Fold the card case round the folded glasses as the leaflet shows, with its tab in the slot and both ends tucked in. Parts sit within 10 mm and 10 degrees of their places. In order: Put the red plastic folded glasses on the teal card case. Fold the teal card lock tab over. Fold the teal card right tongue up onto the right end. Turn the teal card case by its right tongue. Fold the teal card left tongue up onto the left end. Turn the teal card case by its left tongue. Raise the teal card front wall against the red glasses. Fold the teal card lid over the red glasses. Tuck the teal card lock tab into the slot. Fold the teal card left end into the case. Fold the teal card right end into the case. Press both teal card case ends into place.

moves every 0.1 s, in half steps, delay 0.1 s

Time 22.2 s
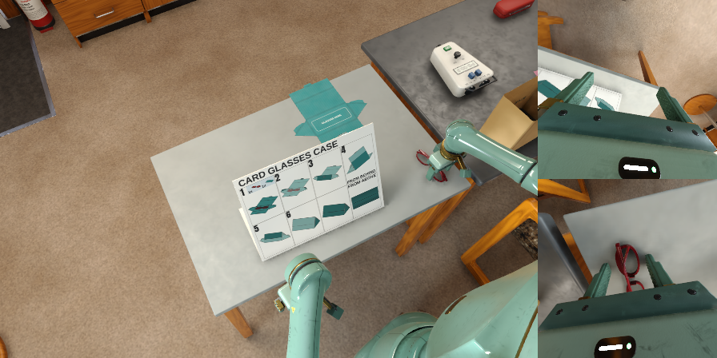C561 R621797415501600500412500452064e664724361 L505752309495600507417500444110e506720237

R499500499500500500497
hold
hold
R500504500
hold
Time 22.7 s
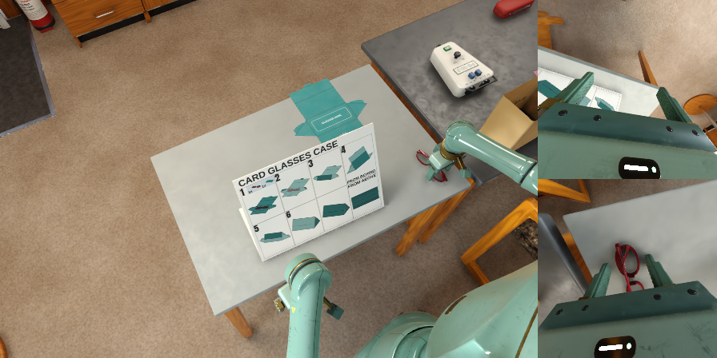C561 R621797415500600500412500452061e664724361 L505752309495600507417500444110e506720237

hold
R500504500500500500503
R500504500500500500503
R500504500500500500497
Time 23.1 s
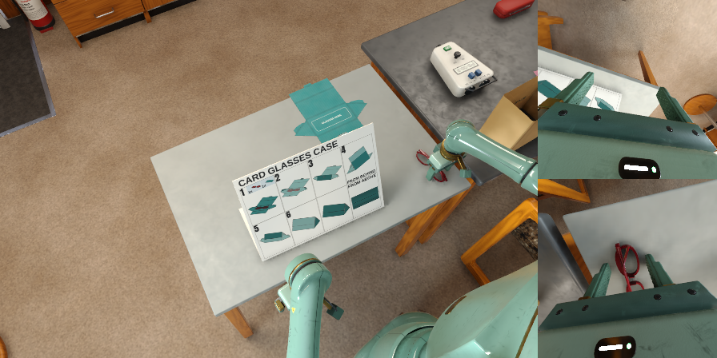C561 R621797415500600500412500452064e664724361 L505752309495600507417500444110e506720237

hold
hold
hold
R500504500500500500495
hold
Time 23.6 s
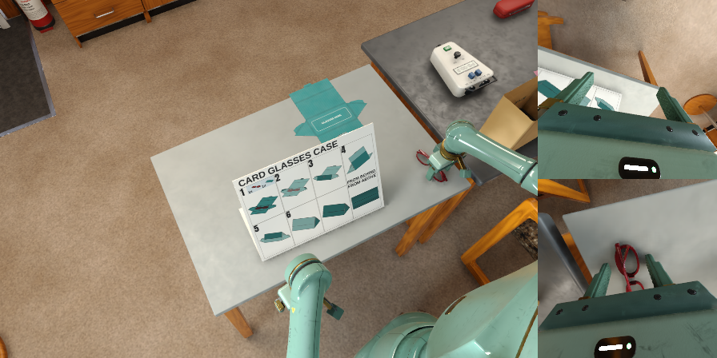C561 R621797415500600500412500452056e664724361 L505752309495600507417500444110e506720237

R501504499500500500495
hold
R501504499500500500495
hold
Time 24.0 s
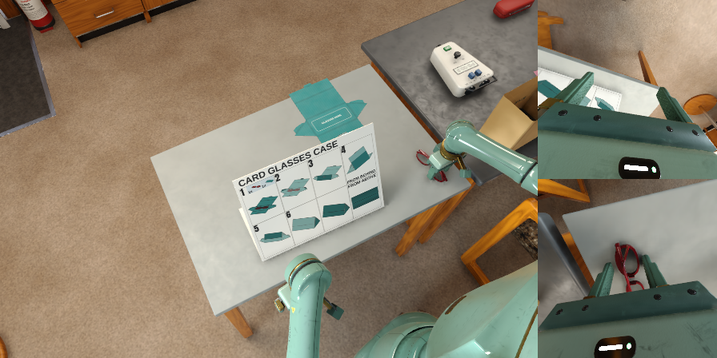C561 R621797415500600500412500452046e664724361 L505752309495600507417500444110e506720237

R500504500500500500495
hold
R500504500500500500495
hold
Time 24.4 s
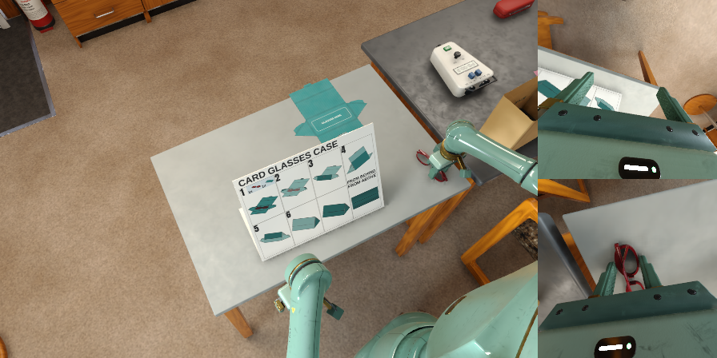C561 R621797415500600500412500452037e664724361 L505752309495600507417500444110e506720237

R501504499500500500495
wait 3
R500500500
R500496500
R500488500
R500480500
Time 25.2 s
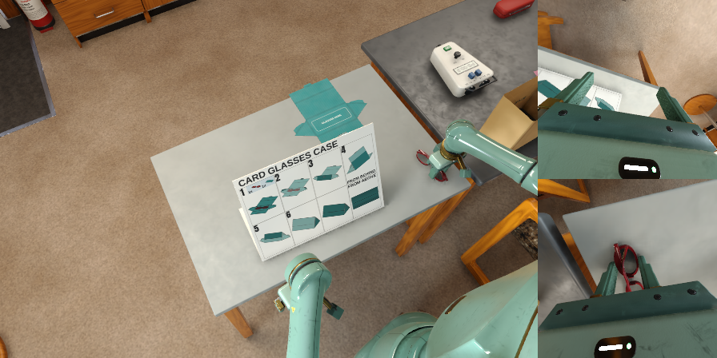C561 R621797415500600500412500452037e665724361 L505752309495600507417500444110e506720237

R501478499
R500478500500498500500
R499480499
R499480499
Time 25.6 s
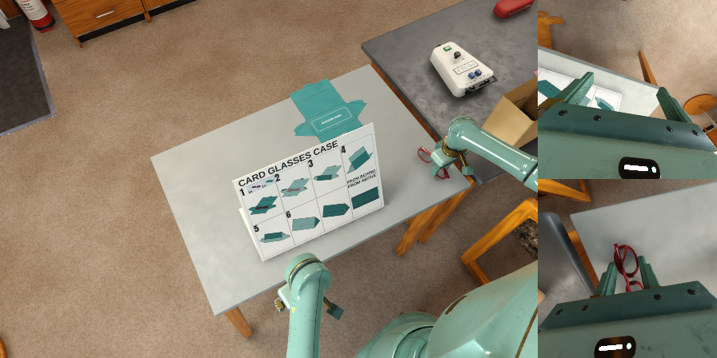C561 R621792415500600500413500451037e667724361 L505752309495600507417500444110e506720237

R499484499
R500490500
hold
R500498500
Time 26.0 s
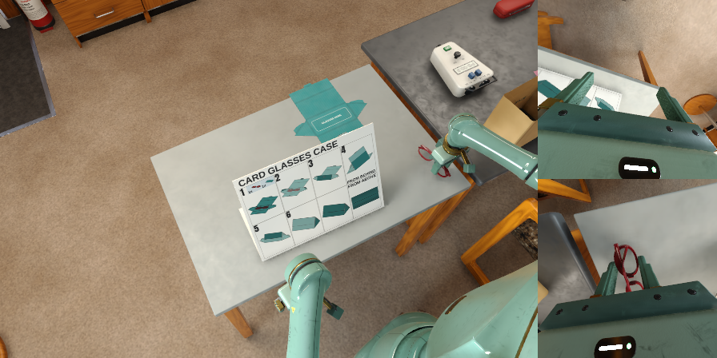C561 R621790415500600500413500451037e667723361 L505752309495600507417500444110e506720237

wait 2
R493490493501496499500
R484480488501492499500
R474472481500486500500
R465464475499482501500
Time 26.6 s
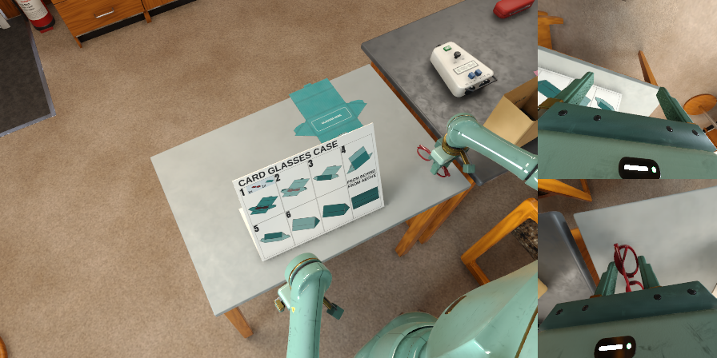C561 R618787414501600501415501448037e667723361 L505752309495600507417500444110e506720237

R462458473500482500500
R463458476499482499500
R463458476497482500500
R463458476499482501500
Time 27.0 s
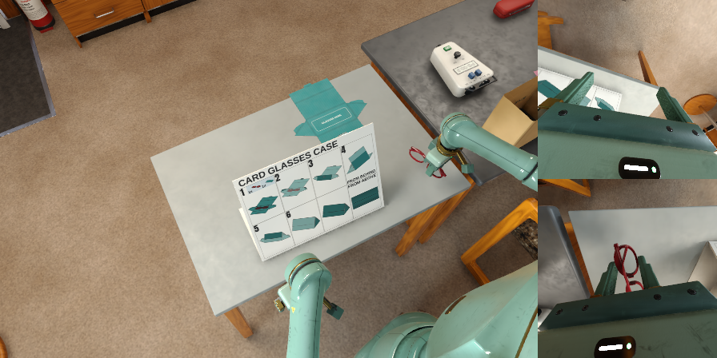C561 R609777407501600500424501435037e665723362 L505752309495600507417500444110e506720237

R464458474500482500500
R462458473500480500500
R461464471500480500500e476500505
R460472470499480499500
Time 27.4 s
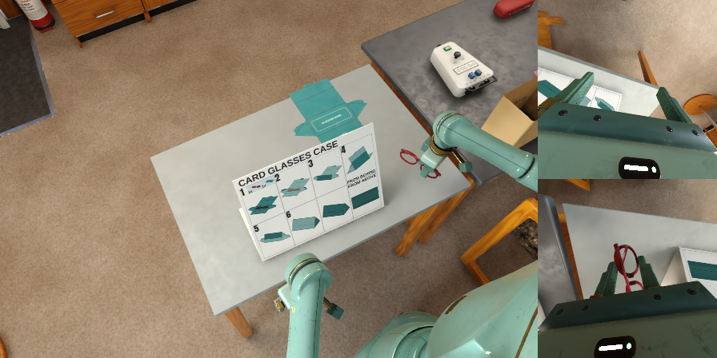C561 R602769402500600501433501426037e662723363 L505752309495600507417500444110e506720237

R458478469499478499500
R458482466500478500500
R461486468500478500500
R464488468499478501500
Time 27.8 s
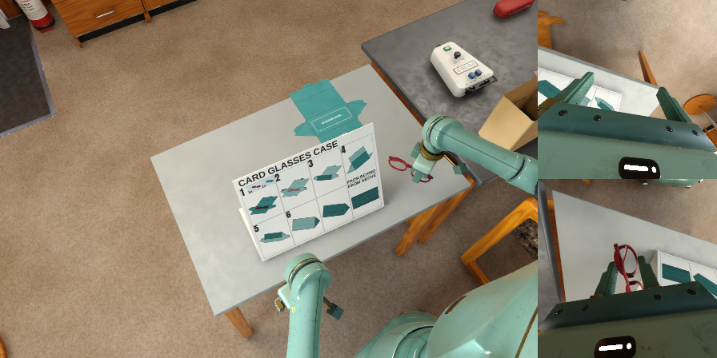C561 R593764395501600501446501416037e656723364 L505752309495600507417500444110e506720237

R473490477499484501500
R483494483500490500500e484504496
R491496492
hold
